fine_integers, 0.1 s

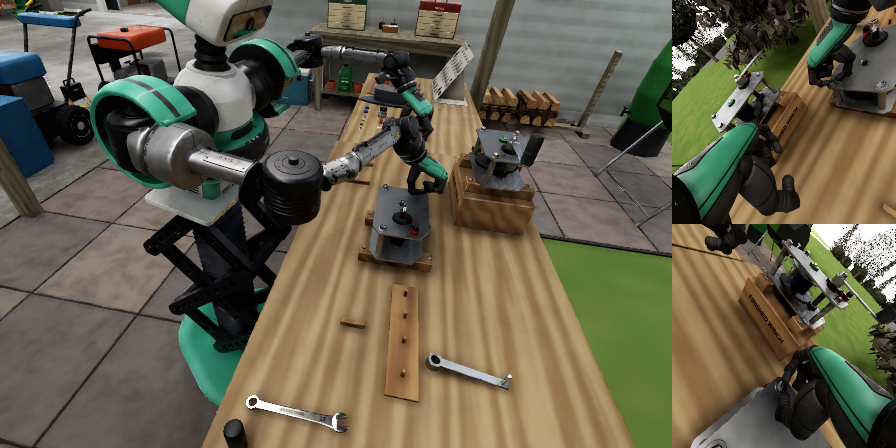R 522 162 960, 0 0 -100, 82 57 0, 3, tips 14 34 107, 20 59 107, 6 44 76, -10 41 68, -21 40 61. L 445 375 1024, 0 0 -100, -94 34 0, 21, tips 17 -22 107, 17 -72 108, 6 -44 74, -10 -40 66, -22 -39 59. Base. Camera 547 -632 1447, -24 74 -62, 93 35 5
52169,16238,96010,14532,27829,-69,336,1407,3352,10715,2016,5950,10731,630,4426,7572,-986,4128,6769,-2137,4027,6109,44480,37452,102365,-17977,25722,-26,2111,1721,-2187,10686,1672,-7222,10773,647,-4373,7377,-1008,-3975,6579,-2162,-3944,5935,0,0,0

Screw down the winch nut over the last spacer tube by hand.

52202,16389,95973,14538,27830,-57,0,2026,3674,10508,1930,5596,10612,629,4425,7491,-985,4130,6689,-2130,4027,6119,44520,37510,102322,-17981,25728,-31,2068,1715,-2182,10685,1627,-7152,10769,646,-4358,7366,-1006,-3964,6617,-2141,-3943,5862,-5,13,6
